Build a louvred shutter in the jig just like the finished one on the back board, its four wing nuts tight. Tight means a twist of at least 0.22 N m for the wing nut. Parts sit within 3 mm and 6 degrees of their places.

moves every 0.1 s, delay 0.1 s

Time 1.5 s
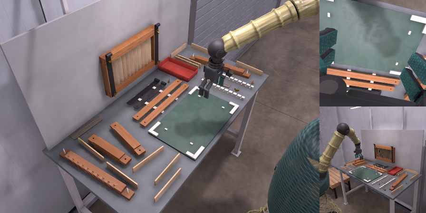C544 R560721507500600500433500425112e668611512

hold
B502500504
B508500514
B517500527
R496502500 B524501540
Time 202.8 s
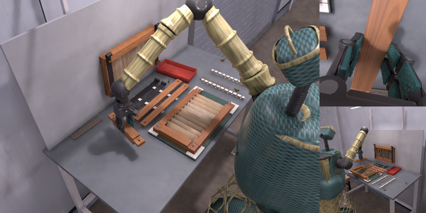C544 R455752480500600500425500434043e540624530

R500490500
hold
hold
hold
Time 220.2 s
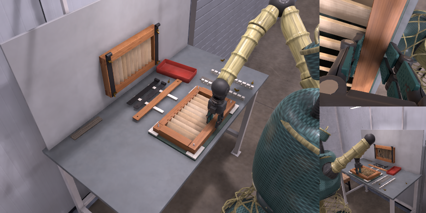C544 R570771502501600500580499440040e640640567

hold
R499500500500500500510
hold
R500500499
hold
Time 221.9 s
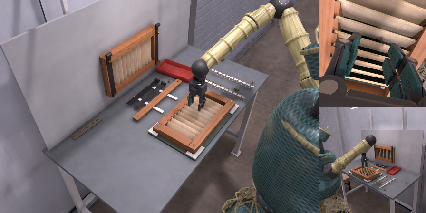C544 R541757524501600499580499440050e639645570

R458496532e481513501
R459496532e480513500
R458496533e478514499
R458496534e477515498
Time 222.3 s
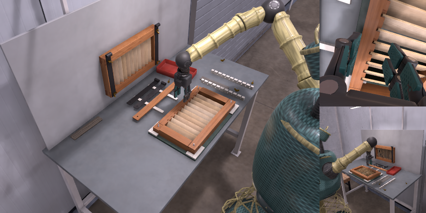C544 R523755539501600499580499440050e630651570

R458496533e476516497
R458496532e474516495
R461496530e474515494
R465496527e476515494
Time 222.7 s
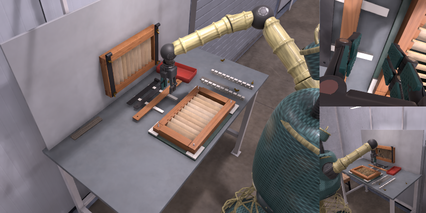C544 R504753553501600499580499440050e618659568

R472497521
R481499515
R490499508
hold
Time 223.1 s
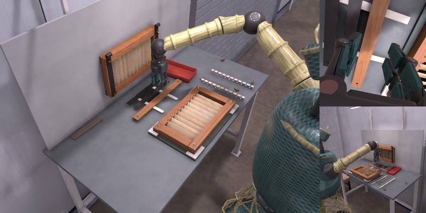C544 R495752560501600499580499440050e612663566

hold
hold
R500511500
R500523500
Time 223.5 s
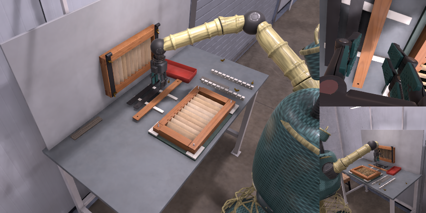C544 R495753560500600500580500440050e611663566

R500534500e495517505
R500539500e494521506
R500540500e493520504
R500536500e494517503
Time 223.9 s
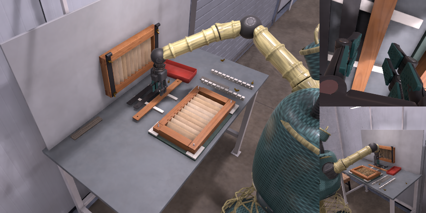C544 R495770560500600500580500440050e608672568

R500528499e495514502
R500519500e497509501
R500510500e498505501
hold
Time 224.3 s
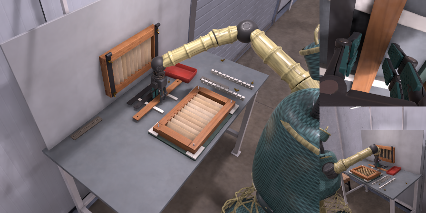C544 R495779560500600500580500440050e607676569

R500499499
R501500499500500500460
R500499500500500500460
R500499500500500500460
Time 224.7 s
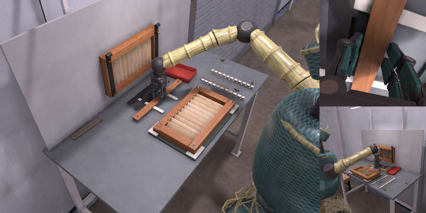C544 R495779560500600500580500440040e607676569

R500499499500500500490
R500500500500500500490
R500500500500500500490
hold
hold
hold
R500499500
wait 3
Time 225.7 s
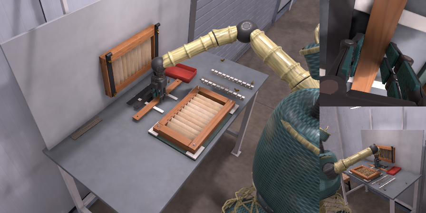C544 R495779560500600500580500440040e607676569

R500488500
R501474499
R505462496e511480499
R510458491e515477500
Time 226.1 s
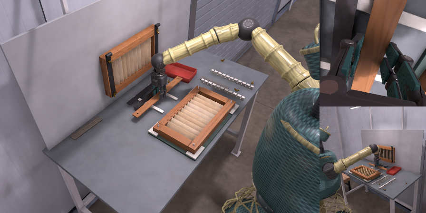C544 R496770559500600500580500440040e609670568

R522467482e521473501
R533482472e525475503
R539492467e527478504
R540498466e525481504
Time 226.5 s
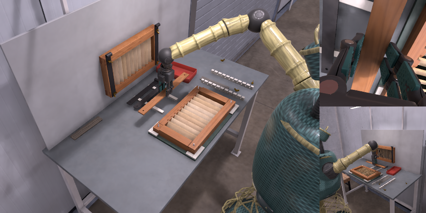C544 R509760548499600501580501440040e620659569

R538503468e521485503
R534505472e517488502
R524510480e510495502
R514513488e502501502
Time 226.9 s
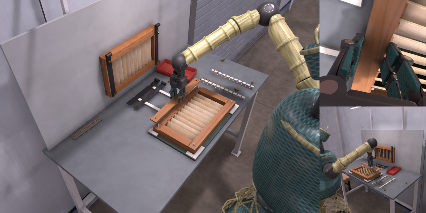C544 R524762537500600500580501440040e628653570

R506510495e500503502
R501503499
hold
hold
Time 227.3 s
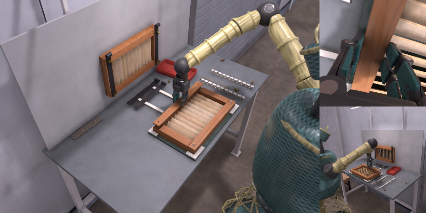C544 R525764535500600500580500440040e628654571

R500502500
R500504500
R500504500
R500503500
